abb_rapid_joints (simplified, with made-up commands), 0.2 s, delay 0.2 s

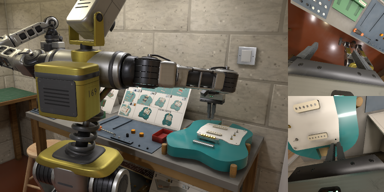R joints 77 53 -81 70 -97 85 -154, 519 -390 95, 0 0 -100, 18 98 0, 8. L joints 128 84 -97 118 -70 115 -141, 305 370 322, 0 0 -100, 0 -100 0, 110. Torso joints 472. Base. Camera -687 -487 503, 90 34 -26, 36 -93 1
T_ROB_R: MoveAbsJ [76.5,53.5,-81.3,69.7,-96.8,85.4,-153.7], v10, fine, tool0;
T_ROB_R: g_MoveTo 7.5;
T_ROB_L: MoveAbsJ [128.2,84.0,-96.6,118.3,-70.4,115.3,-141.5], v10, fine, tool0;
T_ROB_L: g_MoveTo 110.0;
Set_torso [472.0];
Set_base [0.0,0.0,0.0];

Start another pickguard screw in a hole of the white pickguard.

T_ROB_R: MoveAbsJ [76.0,53.3,-81.4,69.4,-97.1,84.6,-154.2], v10, fine, tool0;
T_ROB_R: g_MoveTo 0.0;
